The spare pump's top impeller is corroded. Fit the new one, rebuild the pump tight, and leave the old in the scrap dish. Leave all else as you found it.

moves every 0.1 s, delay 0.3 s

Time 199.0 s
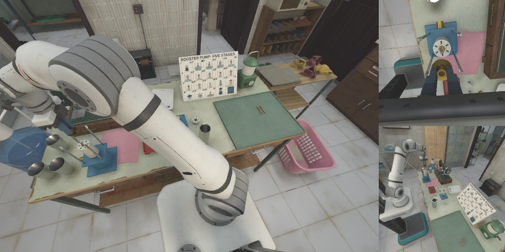C553 R378621337501600499476501597016e462536304

R501515500
R501512500
R501509500
R500507500
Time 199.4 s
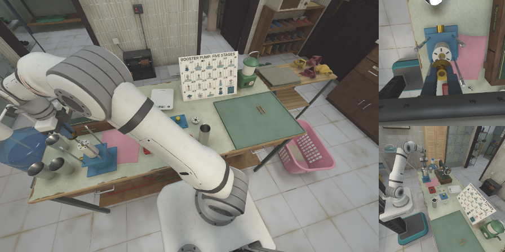C553 R375628336501600499475501597016e458539304

R500506500
R500505500
R501503500
R501502500
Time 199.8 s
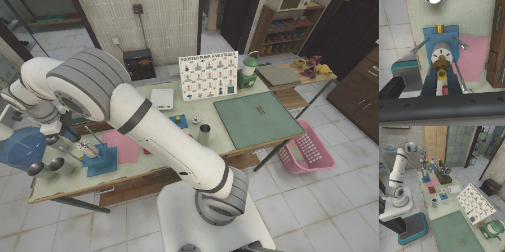C553 R375633336501600499475501597016e457540305

hold
hold
hold
R499500499
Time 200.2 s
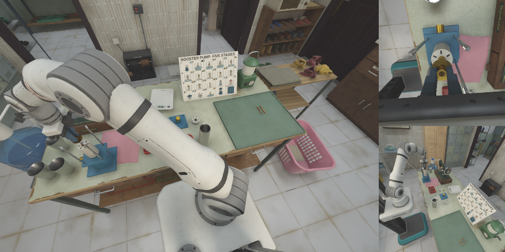C553 R375635336501600499475501597016e457541305

R499502499
R499504500
R500506500
R500506500
R500505500
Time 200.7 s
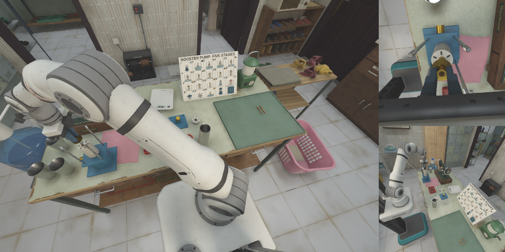C553 R375635336501600499475501597016e457541305

hold
hold
hold
R500504500
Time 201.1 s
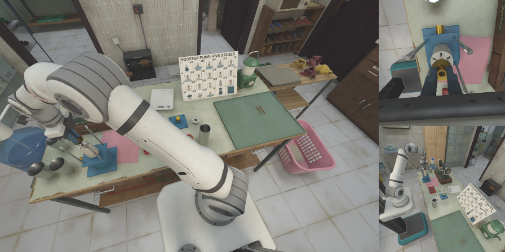C553 R375638336501600499475501597016e456542305

R500509500
R500512500
R500512500
R500511500
R500510500
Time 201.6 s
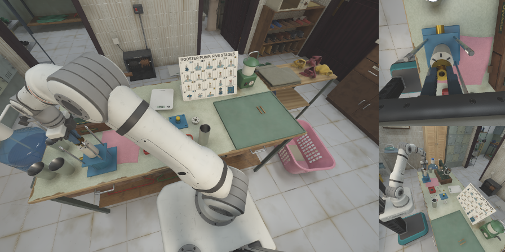C553 R375640336501600499475501597016e455543306

R500507500
R500505500
hold
R499501500
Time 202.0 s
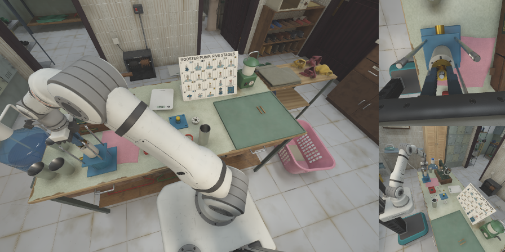C553 R375645336501600499475501597016e454545306

hold
hold
R500500500500500501518
hold
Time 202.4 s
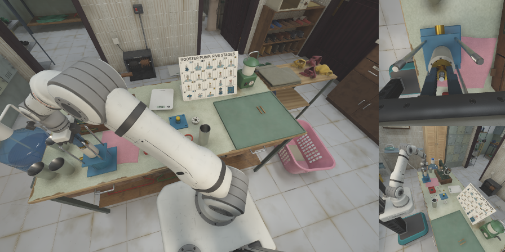C553 R375646336501600499475501597016e453545306

hold
hold
hold
hold
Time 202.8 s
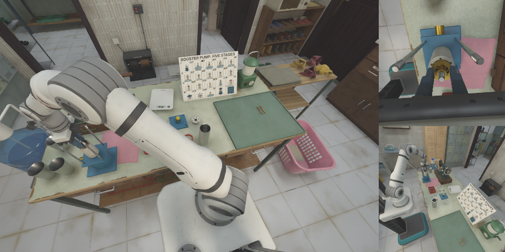C553 R375646336500600499475501597033e454545306

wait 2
R500490499
R499480499
R500472499
R500469500
R500467500
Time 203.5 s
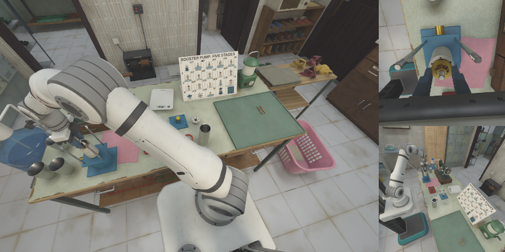C553 R375643336500600499475501597034e454544306

R501468501500500499532
R505475503
R511483506
R522491512
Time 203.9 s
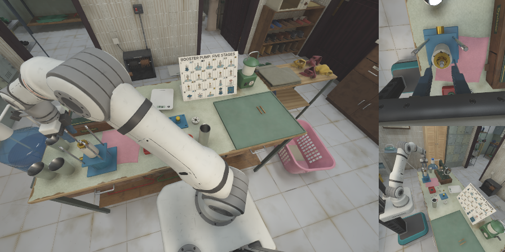C553 R375630336500600499475501597034e458540305

R531495518
R540500522
R546504524
R550509525
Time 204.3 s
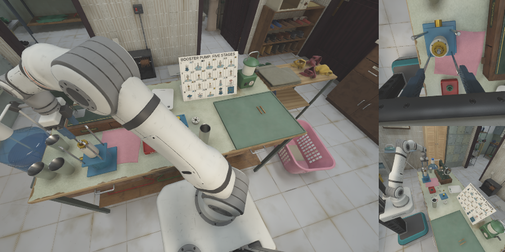C553 R381624340501600499475501597066e463536305

R550514525
R549518525
R547521526
R547523526
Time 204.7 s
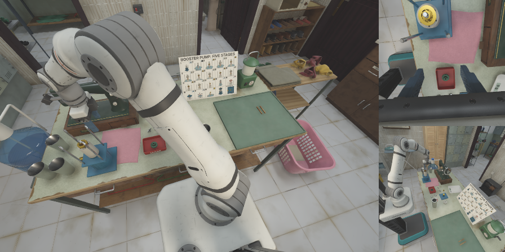C553 R400626350501600499475501597066e473529307

R547523526
R547523526
R547523526
R546525525
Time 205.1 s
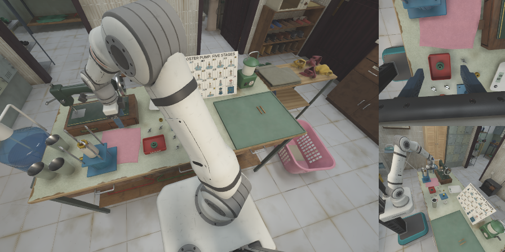C553 R421636361501600499475501597066e482526312

R545526525
R545526524
R545525523
R545525523
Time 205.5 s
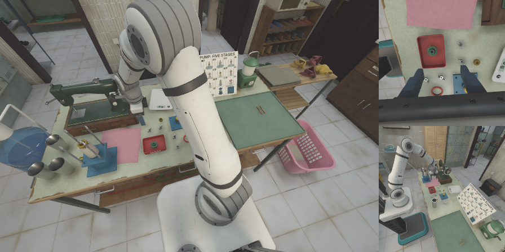C553 R440646372501600499475502597066e488526319

R544525524
R545526523
R546527522
R546526522
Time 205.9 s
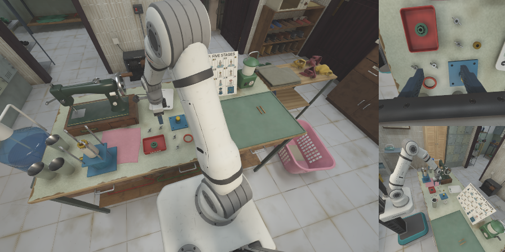C553 R461658384501600499475502597066e494530330

R545525523501500500500
R545525525
R545525525
R543525524
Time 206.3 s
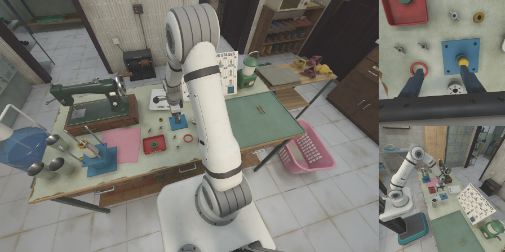C553 R478668392501600499475502597066e499534339

R539525522
R532523518
R525520513
R515518508
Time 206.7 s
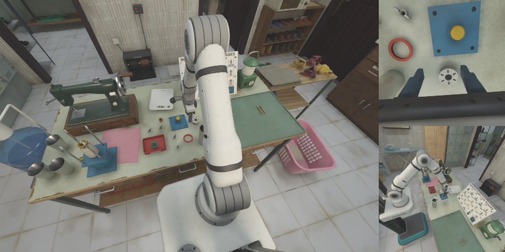C553 R497679402500600499475501597066e508542350

R508516504
R503509502
hold
R500500499
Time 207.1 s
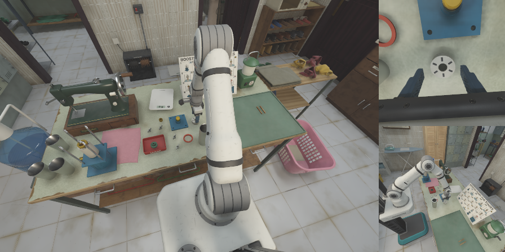C553 R506688407500600499474501597066e513549358

R500500499
R500501500
R500506500
R500512500
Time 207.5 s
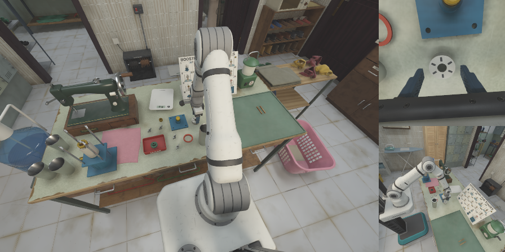C553 R506689408501600499475501597066e514551359

R500513501
R500511501
R500509500
R500507500
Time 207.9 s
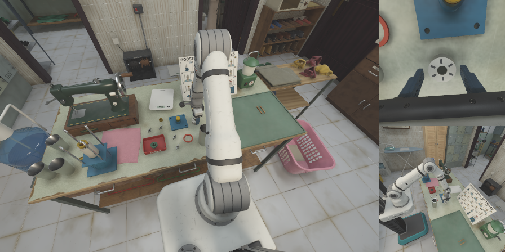C553 R506693408501600499475501597066e514553361

R500506500
R500505500
hold
hold
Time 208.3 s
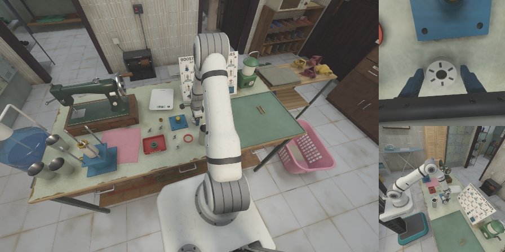C553 R506696408501600499475501597066e513556363

R500499500500500500460
R500499500500500500460
R500500500500500500460
R500500499500500500460
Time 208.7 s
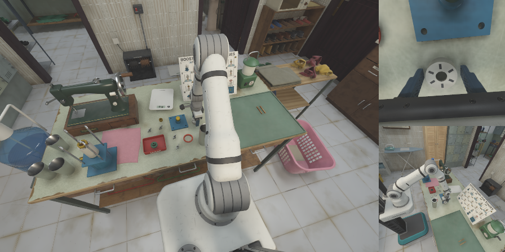C553 R506697408501600499475501597066e513557363

R500500499500500500490
R500500500500500500490
R500499500500500500490
R500492500
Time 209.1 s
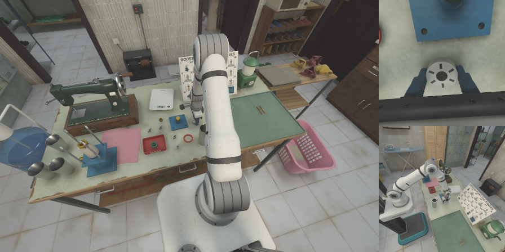C553 R506697408501600499475501597053e513557363

R500485500
R500480499
R500480499
R500487499
R501495500
